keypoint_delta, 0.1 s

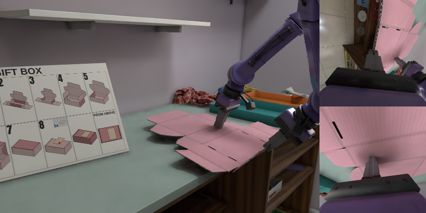R 227 325 1087, -26 94 22, -67 -1 -74, 0. L 335 318 857, -48 76 44, -56 -65 52, 2. Base. Camera 1166, 1 23 97, 100 -2 0

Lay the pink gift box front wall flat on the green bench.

R494500505500500500500500500 L502508498499499500493494504 B500500500
